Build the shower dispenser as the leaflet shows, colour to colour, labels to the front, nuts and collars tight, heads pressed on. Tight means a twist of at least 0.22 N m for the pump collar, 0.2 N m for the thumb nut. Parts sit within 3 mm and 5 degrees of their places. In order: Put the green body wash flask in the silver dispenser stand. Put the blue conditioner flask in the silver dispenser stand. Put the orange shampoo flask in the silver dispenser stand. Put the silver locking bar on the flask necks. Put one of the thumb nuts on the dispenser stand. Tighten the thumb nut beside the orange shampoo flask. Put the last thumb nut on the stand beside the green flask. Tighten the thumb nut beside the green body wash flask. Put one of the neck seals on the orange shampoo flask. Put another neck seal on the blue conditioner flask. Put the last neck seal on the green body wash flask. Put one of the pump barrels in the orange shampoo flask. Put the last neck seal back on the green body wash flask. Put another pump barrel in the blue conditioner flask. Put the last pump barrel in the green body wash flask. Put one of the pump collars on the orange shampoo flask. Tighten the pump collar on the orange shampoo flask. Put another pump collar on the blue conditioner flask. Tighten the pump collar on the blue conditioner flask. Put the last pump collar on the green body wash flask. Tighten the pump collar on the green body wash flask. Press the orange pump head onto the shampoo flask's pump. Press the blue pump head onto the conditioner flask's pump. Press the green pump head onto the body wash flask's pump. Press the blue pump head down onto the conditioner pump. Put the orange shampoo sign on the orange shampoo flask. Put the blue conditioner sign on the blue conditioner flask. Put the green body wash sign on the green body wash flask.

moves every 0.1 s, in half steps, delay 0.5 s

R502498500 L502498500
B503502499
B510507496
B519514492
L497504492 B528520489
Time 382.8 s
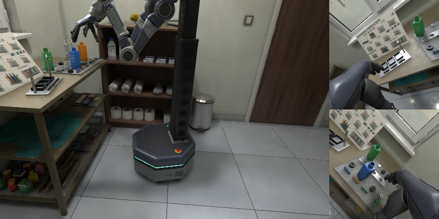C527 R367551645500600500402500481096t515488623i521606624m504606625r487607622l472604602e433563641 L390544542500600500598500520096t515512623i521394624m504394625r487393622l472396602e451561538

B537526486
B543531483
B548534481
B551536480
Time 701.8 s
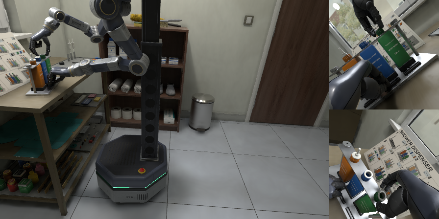C527 R323567546499600499419498441035t515522624i524572626m506572625r490540564l479539558e378547625 L341603527442582500582558500000t512452621i521452625m504447627r488453621l472451610e467566506

R488482594500514502500e537502546
R487490604500516502500e545504550
R485494606498516500500e547506545
R485494606498516500500
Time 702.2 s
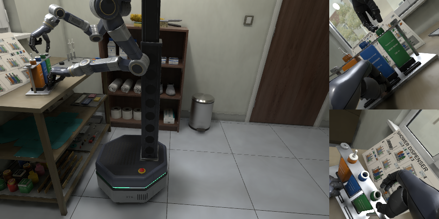C527 R322561550499600499418498443035t515522624i524572626m506572625r490540566l479539559e378545628 L341603527442582501582558500000t512452621i521452625m504447627r488453621l472451610e467566506

R485492606500516502500
R485492606502516502500
R485494606500516500500e535496528
R487494606500518500500e535494528
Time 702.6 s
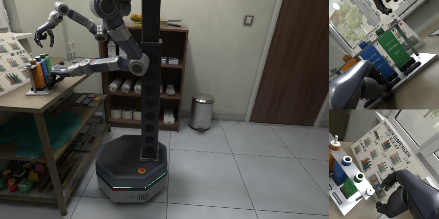C527 R319558573497600498412497452035t515522624i524572626m506572625r490540566l479539559e387546638 L341603527442582500582558500000t512452621i521452625m504447627r488453621l472451610e467565506

R485494604500518502500e531494523
R483496604500516502500e524494520
R485496606500516502500e520492518
R487496608502516502500e518490518
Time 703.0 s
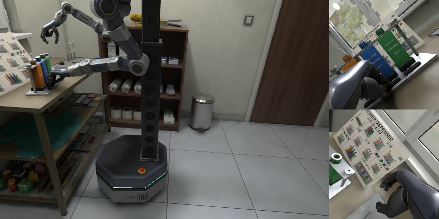C527 R315557597496600498407496463035t515522624i524572626m506572625r490540566l479539559e397547645 L341603527442582500582558500000t512452621i521452625m504447627r488453621l472451610e467566506

R485494606502516502500e514486517
R485494604500516502500e508482515
R487494604500516502500e506482515
R489494606500518502500e504480516
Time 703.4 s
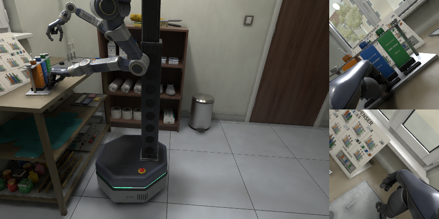C527 R311556621495600498403495476035t515522624i524572626m506572625r490540566l479539559e403545649 L341603527442582500582558500000t512452621i521452625m504447627r488453621l472451610e467566506

R487494606500518502500
R485494604502516502500
R484496600502516502500
R484494598502518502500
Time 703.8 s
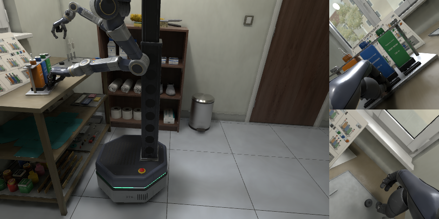C527 R308555645494600499401494488035t515522624i524572626m506572625r490540566l479539559e405542653 L341603527442582500582558500000t512452621i521452625m504447627r488453621l472451610e467566506

R487492590502518502500e485466512
R490494577502516502500
R494494559502514504500
R496496539500510502500
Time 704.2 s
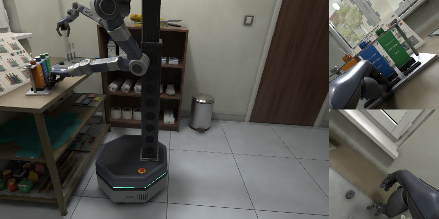C527 R304555668493600499400493501035t515522624i524572626m506572625r490540566l479539559e403536656 L341603527442582500582558500000t512452621i521452625m504447627r488453621l472451610e467566506

R500498518
R500498504502502502500
hold
hold
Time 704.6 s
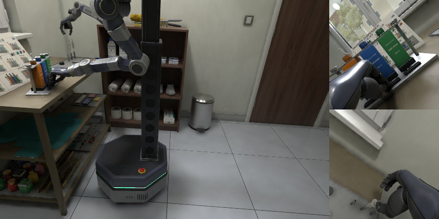C527 R302554686492600501401492513035t515522624i524572626m506572625r490540566l479539559e400530657 L341603527442582500582558500000t511452621i521452625m504447627r488453621l472451610e467566506

hold
hold
R502496496
R501496494
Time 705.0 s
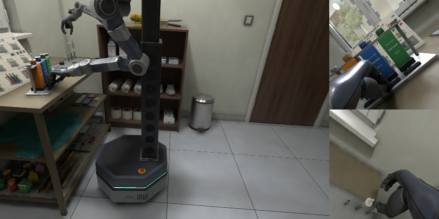C527 R301554689491600501402491515035t515522624i524572626m506572625r490540566l479539559e399529657 L341603527442582500582558500000t512452621i521452625m504447627r488453621l472451610e467566506

hold
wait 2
Rt500499500i500502500
Rt500492502i499510502m499492496
Rt500480502i496521502m499476477
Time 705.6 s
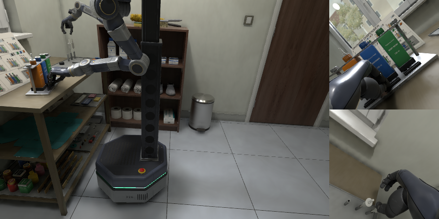C527 R301553688491600502402491515035t515522624i524572626m506572625r490540566l479539559e399529657 L341603527442582500582558500000t512452621i521452625m504447627r488453621l472451610e467566506

Rt501474500i494527499m499474462
Rt501475497i493522496m499483461
Rt500484497i494514496m500493475
Ri498506498m501498490
Ri499502499m501499494
Rm501500495
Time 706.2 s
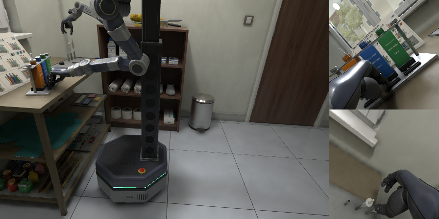C527 R301554688491600501402491515048t515508626i522588628m507554611r490540566l479539559e399529657 L341603527442582500582558500000t512452621i521452625m504447627r488453621l472451610e467566506

R502502498t500508501i499496501
R504518500t500516501i499489501
R506536501t500515501i500488501
R506546501t500512500
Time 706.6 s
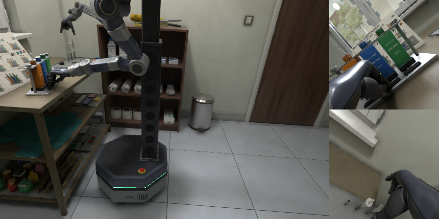C527 R301554688491600501402491515070t515489623i516605624m506543579r490540566l479539559e399529657 L341603527442582500582558500000t512452621i521452625m504447627r488453621l472451610e467566506

R504544498500500500500t500512500i500492499
R504536496t500514500i500491499
R502528496t500513500i500490500
R502522498t500510500i500488500
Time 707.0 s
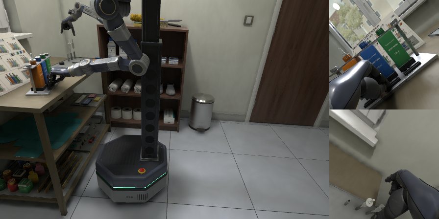C527 R302557689491600501402491515055t515499624i515595626m506543574r490540566l479539559e400532657 L341603527442582500582558500000t512452621i521452625m504447627r488453621l472451610e467566506

R502516500t500508500i500488500
Rt500508500i500487500
R502500498t500502499i500495499
Rt502514496i502485496m500500498r500500498l500500498
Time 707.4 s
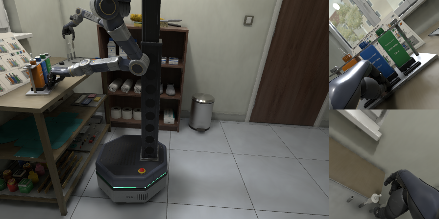C527 R302565689491600501402491515037t515512625i515585625m506543574r490540566l479539559e401535655 L341603527442582500582558500000t512452621i521452625m504447627r488453621l472451610e467566506

Rt500501500i500497500m500501500r499500500l500499500
Rt501511497i501488497m500500499r500500499l500500499
Rt499494502i499506502
Rt500498501i500502501m500500501r500500501l500500501
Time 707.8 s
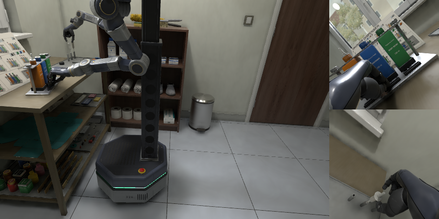C527 R302569689491600501402491515016t515525625i515569626m507543574r490540566l479539559e401537654 L341603527442582500582558500000t511452621i521452625m504447627r488453621l472451610e467566506

Rt499497502i499503502
Rt500503501i500498501
Rt500505500i500496500
Rt500506500i500495500
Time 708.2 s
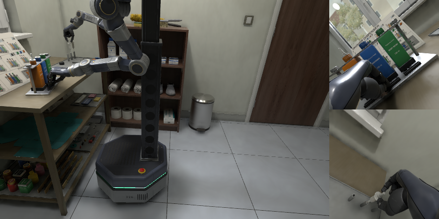C527 R302569689491600501402491515003t516533622i516559623m507544573r490540565l478539558e401537654 L341603527442582500582558500000t512452621i521452625m504447627r488453621l472451610e467566506

Rt500505500i501494500
Rt500504500
Rt500504500i501494500
Rt499505500i500494500
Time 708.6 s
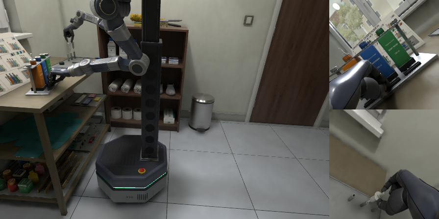C527 R302569689491600501402491515007t515531625i516562626m507544574r490540566l478539560e401537654 L341603527442582500582558500000t512452621i521452625m504447627r488453621l472451610e467566506

Rt500501499i500497499
Rt501505498i501494497m500500498r500500498l501500499
Ri501495498m500500497r500500497l501500497
Rt501507498i501497498m500500497
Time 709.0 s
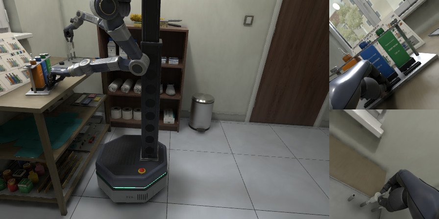C527 R302569689491600501402491515000t515536625i516556626m507544574r490540566l478539560e401537654 L341603527442582500582558500000t512452621i521452625m504447627r488453621l472451610e467566506

Rt500506498i500498498m500500497r500500497l501500497
hold
Rt501506498i500498498m500500497r500501498l500501498
hold
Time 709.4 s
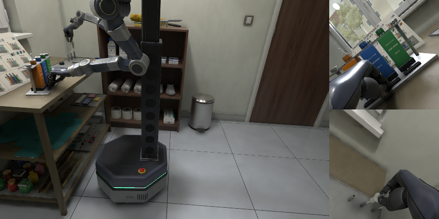C527 R302569689491600501402491515000t515536625i516553626m507544574r490540566l478539560e401537654 L341603527442582500582558500000t512452621i521452625m504447627r488453621l472451610e467566506

hold
R504484498m500500499r500501498e501488508
R504466498
R502444500
R500428498
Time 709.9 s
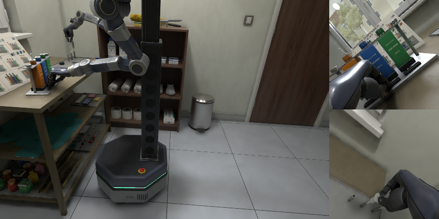C527 R302569689491600501402491515000t515536624i516553626m507544568r490541561l479540555e401537654 L341603527442582500582558500000t512452621i521452625m504447627r488453621l472451610e467566506

R501416488
R503412474500496500500
R508432443500490500500
R515456414500484500500e513504505
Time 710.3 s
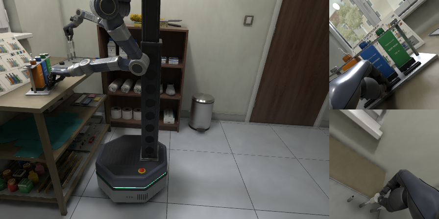C527 R302563689491600501402491515000t515536624i516552626m507544567r490542560l479540555e401534656 L341603527442582500582558500000t511452621i521452625m504447627r488453621l472451610e467565506

R518474400500478498500e514510503
R517480396500474498500
R517482394498472500500
R517480392498472500500
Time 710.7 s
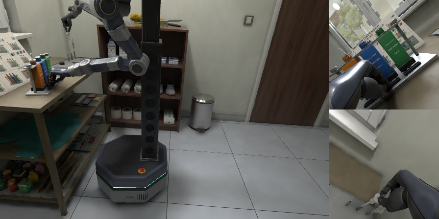C527 R303546683491600501401491512000t515536624i516552626m507544567r490542560l479540555e400528658 L341603527442582500582558500000t511452621i521452625m504447627r488453621l472451610e467565506

R517482392498474498500e493506495
R519484393500474498500e491504495
R517482394500472500500e487504491
R515482394498472500500e481502490
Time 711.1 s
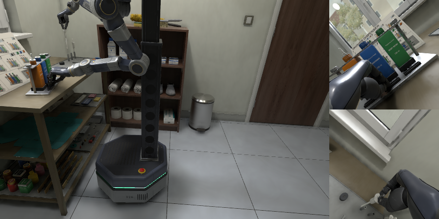C527 R306541660491600500401491493000t515536624i516552626m507544567r490542560l479540555e402532658 L341603527442582500582558500000t512452621i521452625m504447627r488453621l472451610e467566506

R513480396498474500500e475496489
R515478398500474500500e470494487
R517480396500474500500e468492485
R517484396500474498500e466492485
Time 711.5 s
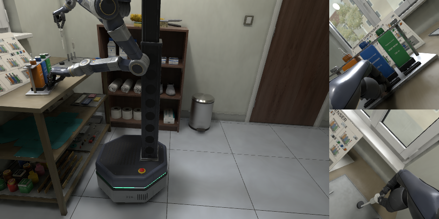C527 R310537637491600498404491473000t515536624i516552626m507544567r490542560l479540555e400533656 L341603527442582500582558500000t511452621i521452625m504447627r488453621l472451610e467566506

R517482398498474498500e462490482
R517480396498472500500e459488478
R515484396500474500500
R515488396500474500500
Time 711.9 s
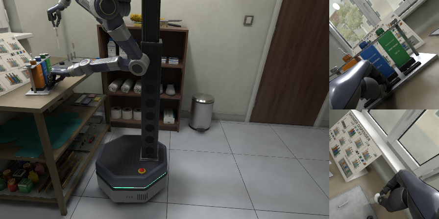C527 R313533614492600496411491455000t515536624i516552626m507544567r490542560l479540555e394532653 L341603527442582500582558500000t512452621i521452625m504447627r488453621l472451610e467565506

R517484394500474500500
R517480392498474500500e450478461
R517478394498474500500e451476459
R515480396500474500500e451476453
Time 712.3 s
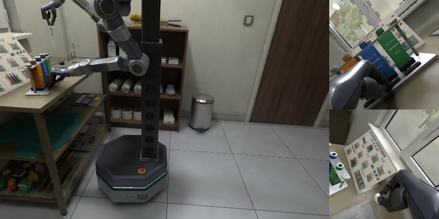C527 R316530594493600495421491439000t515536624i516552626m507544567r490542560l479540555e388530650 L341603527442582500582558500000t511452621i521452625m504447627r488453621l472451610e467566506

R515480396500474500500e452474449
R515480394500474502500e454474443
R517482396498474502500e457476436
R520484401498474500500e463480438
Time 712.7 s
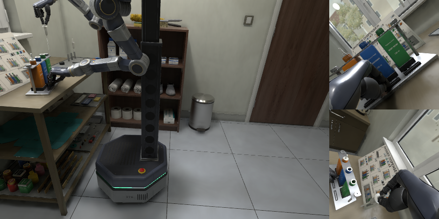C527 R320526568495600493436491423000t515536624i516552626m507544567r490542560l479540555e374525640 L341603527442582500582558500000t511452621i521452625m504447627r488453621l472451610e467566506

R515488412500476500500e470482441
R512498426500478500500e479488450
R509510449498486500500
R505518471498494500500
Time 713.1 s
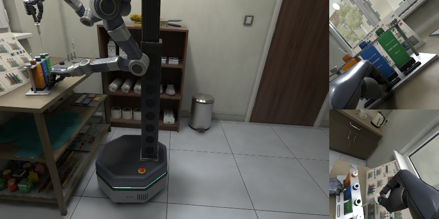C527 R323522545496600493453491412000t515536624i516552626m507544567r490542560l479540555e364519627 L341603527442582500582558500000t512452621i521452625m504447627r488453621l472451610e467566506

R503514488
hold
hold
hold
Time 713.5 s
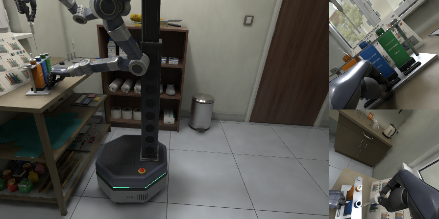C527 R325521529498600492467492406000t515536624i516552626m507544567r490542560l479540555e359516616 L341603527442582501582558500000t512452621i521452625m504447627r488453621l472451610e467565506

hold
hold
R502500502
hold
Rt502507499i500499499
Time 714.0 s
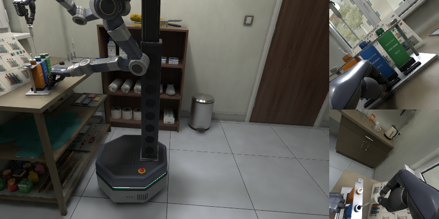C527 R325523528497600491468491406000t515536624i516552626m507544567r490542560l479540555e359517615 L341603527442582501582558500000t512452621i521452625m504447627r488453621l472451610e467565506

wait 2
R504504500502500500500
R504508500
R504510498504500500500
R504512498
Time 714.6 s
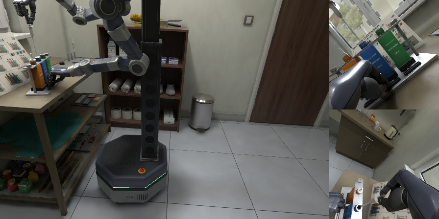C527 R325523528497600491468491406000t515536625i516552626m507544567r490542560l479540555e359518616 L341603527442582501582558500000t512452621i521452625m504447627r488453621l472451610e467565506

R506524497
R506542499
R502560500
R500570502
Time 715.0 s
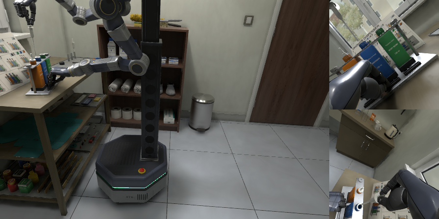C527 R326525528498600493468493406000t516536625i516552626m507544567r490542560l479540555e359518615 L341603527442582501582558500000t512452621i521452625m504447627r488453621l472451610e467565506

R502574502e519540512
R502568500
R500554498
R500542498
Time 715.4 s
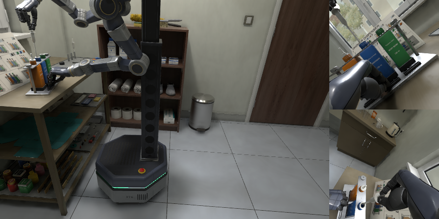C527 R326534528498600494468493405000t516536625i516552626m507544567r490542560l479540555e361524616 L341603527442582501582558500000t512452621i521452625m504447627r488453621l472451610e467565506

R502538498
R504538498
R502536500
R500534500
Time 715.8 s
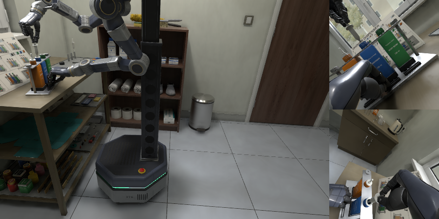C527 R326549528498600494468493406000t516536625i516552626m507544567r490542560l479540555e365532618 L341603527442582500582558500000t512452621i521452625m504447627r488453621l472451610e467565506

R500528500
R502518500
R502508500
hold
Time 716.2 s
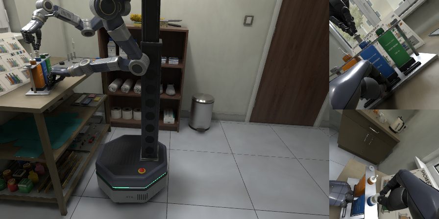C527 R326557528498600494468493405000t516536625i516552626m507544567r490542560l479540555e368537618 L341603527442582501582558500000t512452621i521452625m504447627r488453621l472451610e467565506

hold
Rt500503499i500499500
Rt500499500i500501500
Rt500498500i500501500
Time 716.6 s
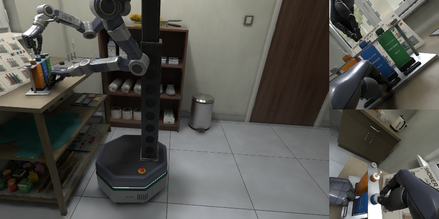C527 R326561528498600494468493406000t516536625i516552626m507544567r490542560l479540555e370540619 L341603527442582501582558500000t512452621i521452625m504447627r488453621l472451610e467565506

Rt500497500i499503501
Rt500497500i499505501
Rt500494500i498514501m500500502r500499502l500500501
Rt500492500i498516500m500500504r500500502l500499502
Rt500496499m500500505r500500503l500499504
Ri500504499m500500502r500500503
Rm499500502
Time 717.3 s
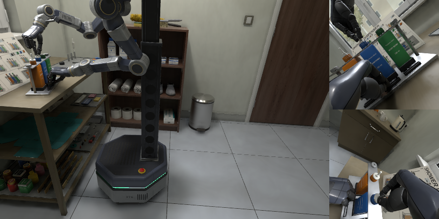C527 R326562528498600494468493406000t516533625i516553626m507544567r490542560l479540555e370540619 L341603527442582501582558500000t512452621i521452625m504447627r488453621l472451610e467565506

Rt499501500m499500502r500500502l501500501
Rr500500502
R502486498
R502466500m500500501r500499501l500500501e486476501
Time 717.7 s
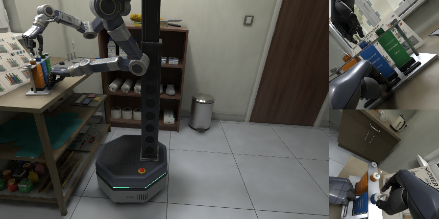C527 R326562528498600494468493406014t515526625i515568626m507544572r490541562l478539557e370540619 L341603527442582501582558500000t512452621i521452625m504447627r488453621l472451610e467565506

R499450512
R498444536500504500500
R495456563500514500500
R489480588500526500500
R487496604500532500500e543514562
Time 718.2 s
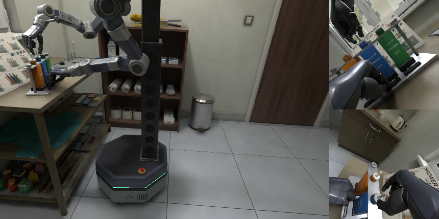C527 R326560528498600494468493406012t515528625i515566626m506544574r490541565l479539559e368538619 L341603527442582501582558500000t512452621i521452625m504447627r488453621l472451610e467565506

R487498608500536500500e547512561
R487498608502536500500e550512555
R489500604500536500500e551514547
R489502604500536500500
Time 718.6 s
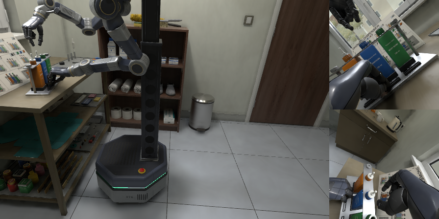C527 R325550538497600494461493408012t515528625i515566626m506543574r490540566l479539560e371536627 L341603527442582501582558500000t512452621i521452625m504447627r488453621l472451610e467565506

R489502606502536500500
R487502606502538500500
R487504604500538500500
R487504604500536500500e545506525
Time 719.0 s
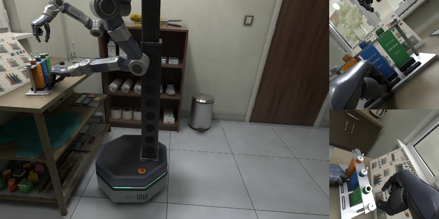C527 R321549562495600494438493422012t515528625i515566626m506543574r490540566l479539560e382539639 L341603527442582500582558500000t512452621i521452625m504447627r488453621l472451610e467565506

R487502604500536500500e539500524
R487500604502536500500e534500521
R487500606502536500500e530500515
R485500608502538500500e528498515
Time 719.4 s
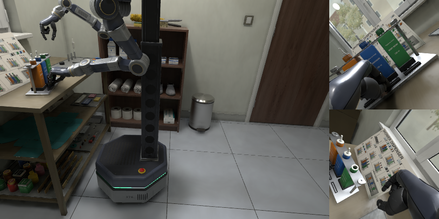C527 R318550586494600496418492443012t515528625i515566626m506543574r490540566l479539560e394543646 L341603527442582500582558500000t511452621i521452625m504447627r488453621l472451610e467566506

R485500606500538500500e522496514
R485500604500536502500e517494512
R485502604502536502500
R487502604502536500500
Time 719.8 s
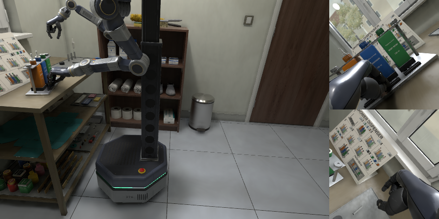C527 R315551610493600497406492468012t515528625i515566626m506543574r490540566l479539560e402543650 L341603527442582500582558500000t511452621i521452625m504447627r488453621l472451610e467566506

R491502606500538500500
R491500608500538502500e505486512
R489500608502536502500e499480512
R487500608502536500500e493480509
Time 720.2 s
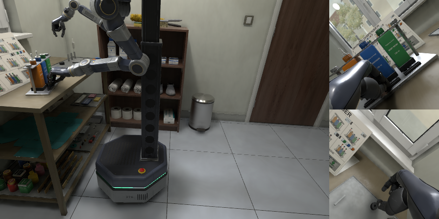C527 R312551631492600499401492492012t515528625i515566626m506543574r490540566l479539560e405542653 L341603527442582500582558500000t511452621i521452625m504447627r488453621l472451610e467566506

R487504606502538500500e487478507
R485504602502538502500e481476506
R482502600502536502500e474472505
R486502594502536502500e470470503
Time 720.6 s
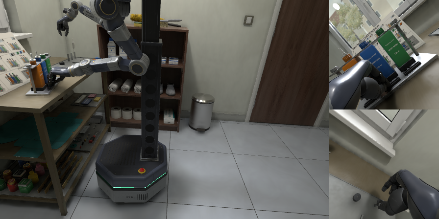C527 R309552655492600501402492521012t515528625i515566626m506543574r490540566l479539560e407540655 L341603527442582500582558500000t511452621i521452625m504447627r488453621l472451610e467566506

R489500584502538502500e470470501
R491500565502534502500
R493498545502526502500
R497498526502518500500
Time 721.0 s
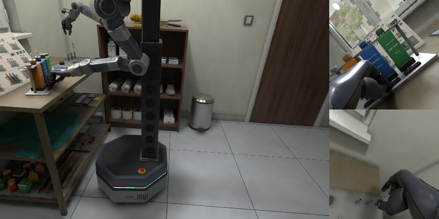C527 R305553682493600504414492550012t515528625i515566626m506543574r490540566l479539560e402533657 L341603527442582500582558500000t511452621i521452625m504447627r488453621l472451610e467566506

R499498510
hold
hold
hold
